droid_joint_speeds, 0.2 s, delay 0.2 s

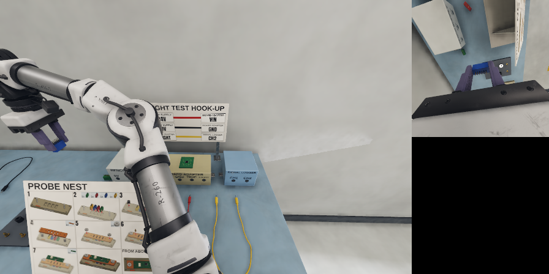R joints -22 119 -93 55 -65 104 -10, 619 483 329, 1 0 -100, -100 1 -1, 35. Torso joints 679. Base. Camera 258 2 608, 82 2 -57, 2 -100 0

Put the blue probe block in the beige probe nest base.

[0.00, 0.00, 0.00, -0.01, 0.00, 0.00, -0.01, 0.77, 0.000, -0.035, 0.118, 0.00]
